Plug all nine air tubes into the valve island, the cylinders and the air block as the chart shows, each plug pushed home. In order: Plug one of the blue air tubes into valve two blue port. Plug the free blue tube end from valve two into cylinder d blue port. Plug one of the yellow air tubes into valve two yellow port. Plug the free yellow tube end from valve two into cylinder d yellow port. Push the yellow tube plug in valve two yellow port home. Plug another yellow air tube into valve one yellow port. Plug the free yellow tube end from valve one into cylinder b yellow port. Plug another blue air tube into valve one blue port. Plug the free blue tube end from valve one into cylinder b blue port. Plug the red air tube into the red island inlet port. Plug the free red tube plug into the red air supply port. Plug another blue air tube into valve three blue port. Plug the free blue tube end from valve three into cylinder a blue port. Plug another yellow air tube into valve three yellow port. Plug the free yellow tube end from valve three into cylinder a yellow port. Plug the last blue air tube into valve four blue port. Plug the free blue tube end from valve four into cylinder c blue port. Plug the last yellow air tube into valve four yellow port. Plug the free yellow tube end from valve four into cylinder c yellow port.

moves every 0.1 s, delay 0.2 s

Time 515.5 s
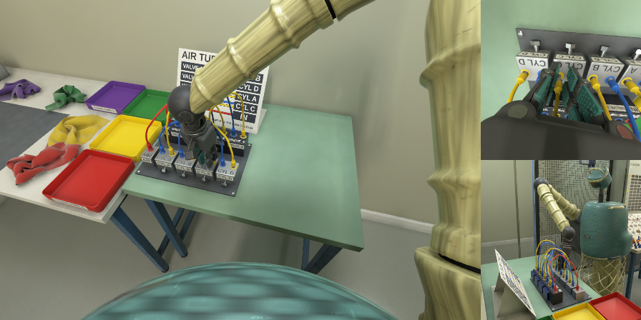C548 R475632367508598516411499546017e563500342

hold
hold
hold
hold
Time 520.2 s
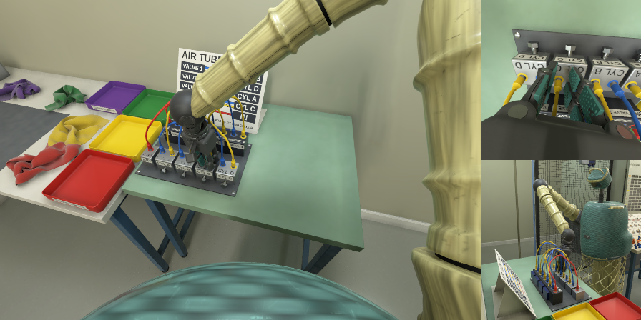C548 R475635368508598516412500547024e563503344

R497486493e500491494
R494481490499500500500
R492478487498500501500
R492478484497500502500
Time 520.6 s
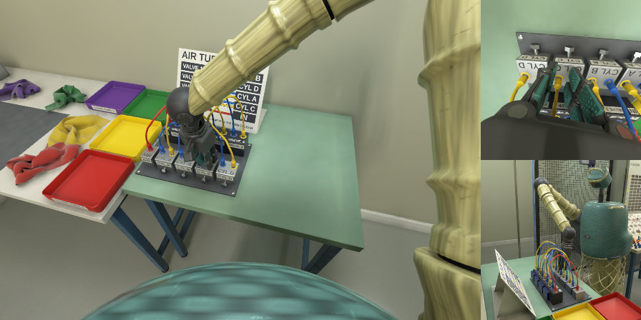C548 R474631365508598516412500547024e563500343

R494482479497500501500
R495487475497501501500
R495490472498502501500e498489491
R496492472498503501500
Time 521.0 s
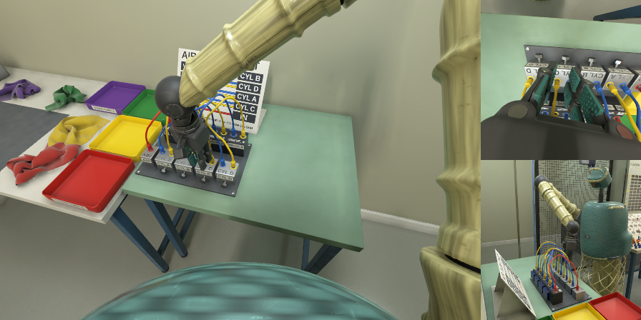C548 R471622357506599512412500547024e564496339

R496494474
R496496480499502500500
R497497486499502500500
R498497491
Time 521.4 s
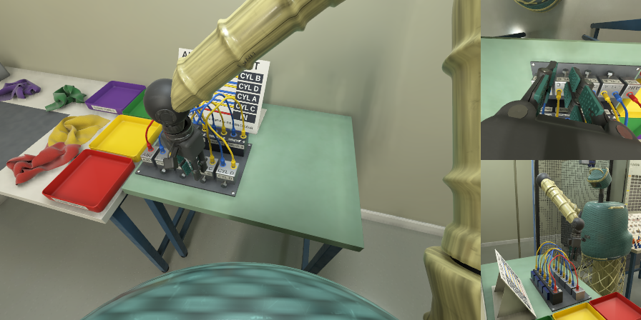C548 R469619346505599510413500550024e564492336

R500498496
hold
R500500500
hold
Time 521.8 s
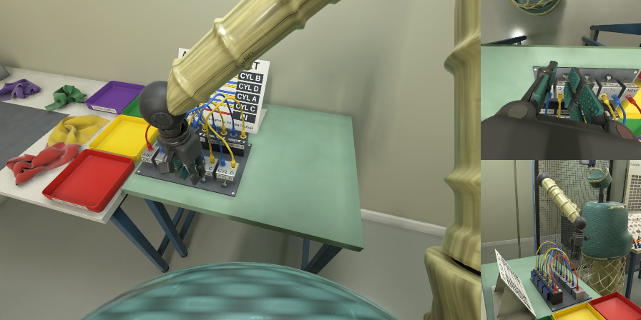C548 R468618343506599510414500551024e563490335

R500500500500501500540
R503499499499501500540
R508497497499502500540
R514495493499503501540
